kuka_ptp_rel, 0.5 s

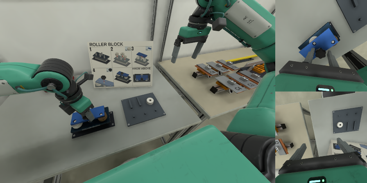R joints 120 70 -85 114 -66 115 -130, 436 -380 265, 0 0 -100, 0 100 0, 110. L joints 113 36 -98 130 -73 83 40, 395 102 108, 0 0 -100, -78 -62 0, 46. Torso joints 530. Base. Camera 129 -30 463, 65 -25 -72, -36 -93 0

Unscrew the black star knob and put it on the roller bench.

L: PTP_REL {A1 -4.63, A2 0.37, A3 4.85, A4 0.00, A5 -1.72, A6 3.80, A7 -56.42}
